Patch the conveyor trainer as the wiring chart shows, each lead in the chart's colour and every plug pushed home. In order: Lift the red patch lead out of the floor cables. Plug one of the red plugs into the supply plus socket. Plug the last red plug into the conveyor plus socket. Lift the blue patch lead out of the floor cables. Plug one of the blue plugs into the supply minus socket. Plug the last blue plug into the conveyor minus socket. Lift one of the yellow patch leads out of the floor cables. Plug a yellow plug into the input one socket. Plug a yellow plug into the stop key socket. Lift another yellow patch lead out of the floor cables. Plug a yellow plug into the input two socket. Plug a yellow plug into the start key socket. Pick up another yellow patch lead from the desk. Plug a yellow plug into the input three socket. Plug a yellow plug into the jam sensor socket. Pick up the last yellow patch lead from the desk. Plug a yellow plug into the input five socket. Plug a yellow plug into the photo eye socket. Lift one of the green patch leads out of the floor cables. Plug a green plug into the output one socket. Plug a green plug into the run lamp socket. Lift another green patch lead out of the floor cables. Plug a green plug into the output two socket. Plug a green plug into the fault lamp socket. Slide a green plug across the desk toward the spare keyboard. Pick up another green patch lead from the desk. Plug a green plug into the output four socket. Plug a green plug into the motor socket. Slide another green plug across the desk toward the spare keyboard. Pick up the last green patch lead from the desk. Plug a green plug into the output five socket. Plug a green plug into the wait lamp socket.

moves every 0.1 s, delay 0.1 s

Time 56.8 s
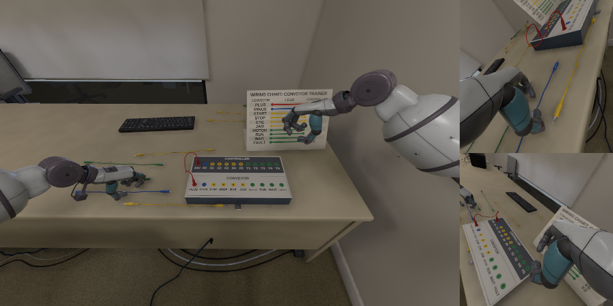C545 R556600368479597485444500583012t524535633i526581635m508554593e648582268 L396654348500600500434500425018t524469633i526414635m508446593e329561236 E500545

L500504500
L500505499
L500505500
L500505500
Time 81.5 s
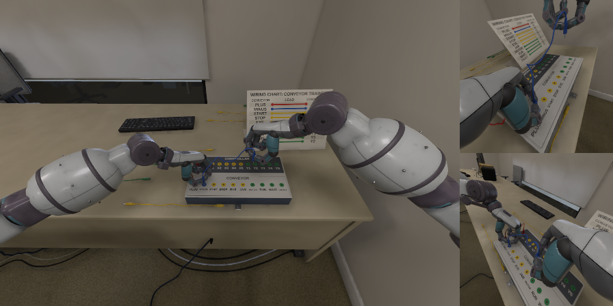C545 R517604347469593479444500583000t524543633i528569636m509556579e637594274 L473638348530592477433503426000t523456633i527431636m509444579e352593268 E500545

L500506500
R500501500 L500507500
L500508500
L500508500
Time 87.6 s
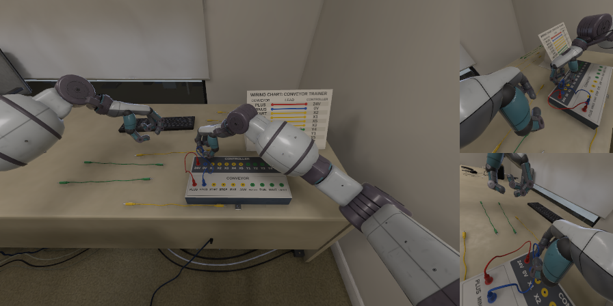C545 R470630377471594480435496576000t524544633i528569636m509556578e593608302 L426604376530593478441500419012t524465633i526419636m509446592e343574268 E500545

R500509500
hold
hold
hold
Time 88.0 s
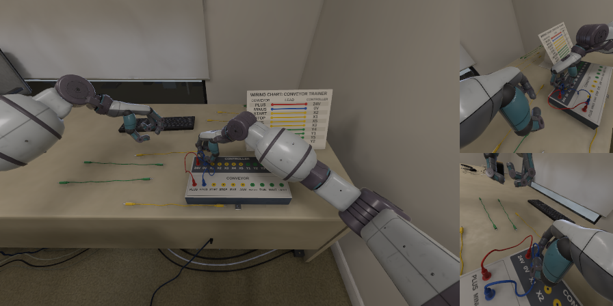C545 R470635376471594480435496576000t525544633i528569636m509556578e592610300 L426604376530593478441500419012t524465633i526419636m509446592e343574268 E500545

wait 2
R500495500500498500500
R499489500499496500500
R498480500499493501500
R497474500498490501500
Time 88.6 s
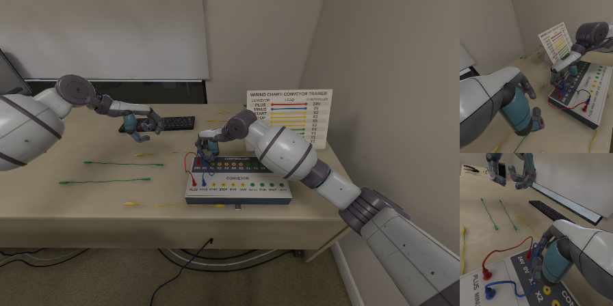C545 R470633376472594479433496574000t525544633i528569636m509556578e592609301 L426604376530593478441500419012t524465633i526419636m509446592e343574268 E500545

R495471500498487500500t502510496m500500501
R493474498499485500500t502511495i501490494
R490478497499483500500i501489494
R490482497499482500500t503513494i502487493
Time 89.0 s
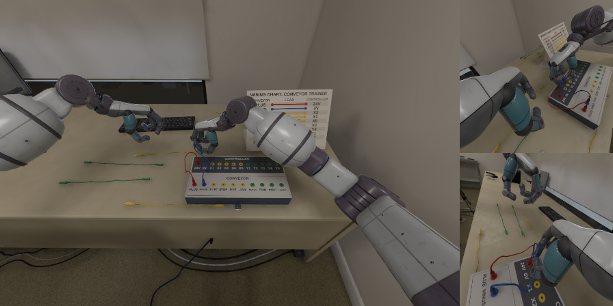C545 R468622376475593473421496561000t524544633i528569636m509556578e589603307 L426604376530593478441500419012t524465633i526419636m509446592e343574268 E500545

R488482497499481500500t503514493i503486492
R488483497500481500500i503487492
R488483497500480500500
R489485496499481500500t503516492i502485491
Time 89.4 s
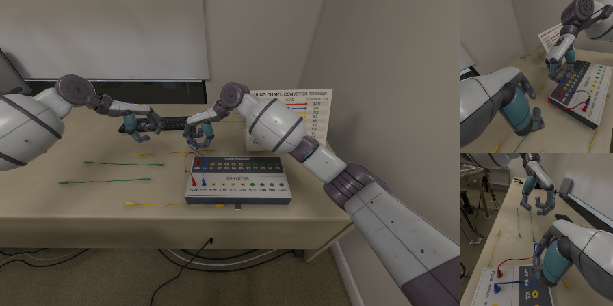C545 R463614374484593467406496535000t525544633i530569636m509556579e578596315 L426604376530593478441500419012t524465633i526419636m509446592e343574268 E500545

R489491496499483499500t503517491i500483489
R490501496500486499500t504518491i501482489
R493515496500492500500e489500502
R497528496e498509496
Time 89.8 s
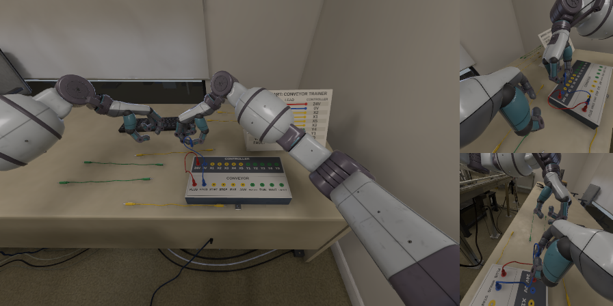C545 R459612372492593464401497512000t524544633i527569636m509556579e570593319 L426604376530593478441500419012t524465633i526419636m509446592e343574268 E500545

R502531497500503500500t503517491i503484490
R506526500500508500500t503513494i503487493m500500499
R511517503500514500500t502509496i501491495
R515511504500518500500
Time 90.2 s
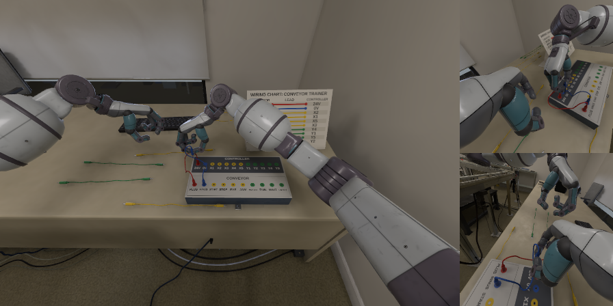C545 R460623371490593464402497519000t524544633i531568636m509556578e574599314 L426604376530593478441500419012t524465633i526419636m509446592e343574268 E500545

R517508505500519500500i499490494
R516508506501519500500t503512495i502489494 L500500500
R515511507501519501500t503514493i503487492m500500501
R513513507500517501500t503515492i503486491
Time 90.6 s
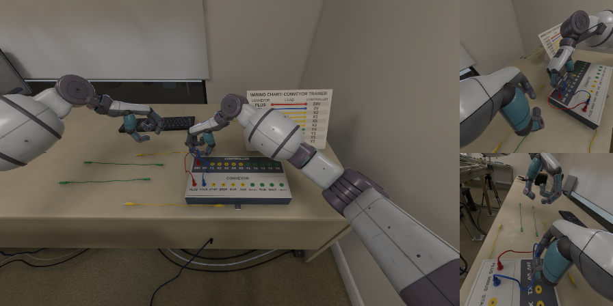C545 R465626374482593467409497542000t524544633i527569636m509556578e583602310 L426604376530593478441500419012t524465633i526419636m509446592e343574268 E500545

R510516505500512500500t503517491i502484490
R506516503501508500500t503516492
R502514501t503515493i500485491
R501510500500501500500i501485491
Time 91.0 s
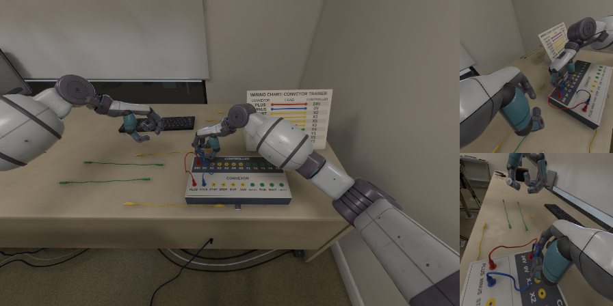C545 R469632376476593472419497558000t524544633i530568636m509556579e589607305 L426604376530593478441500419012t524465633i526419636m509446592e343574268 E500545

R500505500
Rt502515492e502498501
hold
Rt502512494i503488493m500500499
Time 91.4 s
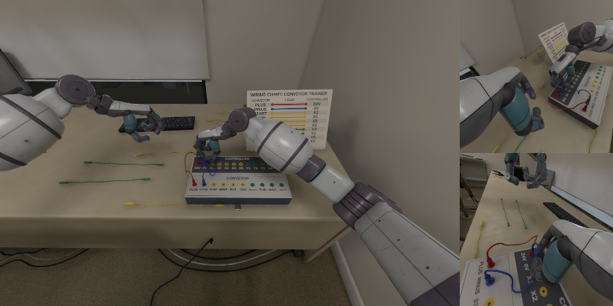C545 R470635376476593472419497559000t524544633i527569636m509556579e589607304 L426604376530593478441500419012t524465633i526419636m509446592e343574268 E500545

Rt502509496i502491495
hold
hold
R500502500501497499500
